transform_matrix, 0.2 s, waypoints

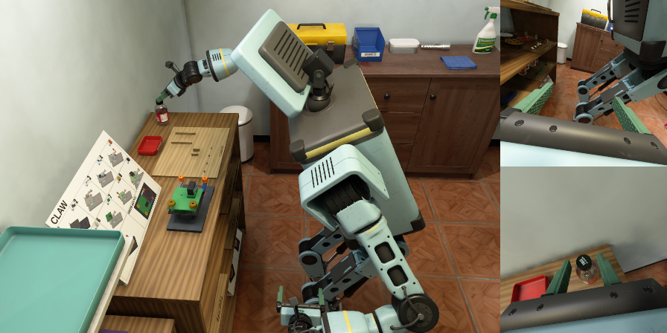R 724 -539 995, 78 -17 -61, -20 -98 1, 47. L 166 287 753, -8 -96 -27, -100 8 1, 110. Base. Camera 260 990 1839, 5 -77 -63, -100 -2 -4
right matrix: 0.596 -0.202 0.777 0.724 -0.116 -0.979 -0.166 -0.539 0.794 0.009 -0.608 0.995; gripper: 0.047
left matrix: -0.010 -0.996 -0.085 0.166 -0.271 0.084 -0.959 0.287 0.963 0.013 -0.271 0.753; gripper: 0.110
base: 0.000 0.000 0.000

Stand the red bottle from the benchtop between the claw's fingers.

right matrix: 0.593 -0.204 0.779 0.734 -0.116 -0.979 -0.169 -0.539 0.797 0.010 -0.604 0.984
left matrix: -0.010 -0.996 -0.085 0.166 -0.271 0.084 -0.959 0.287 0.963 0.013 -0.270 0.753
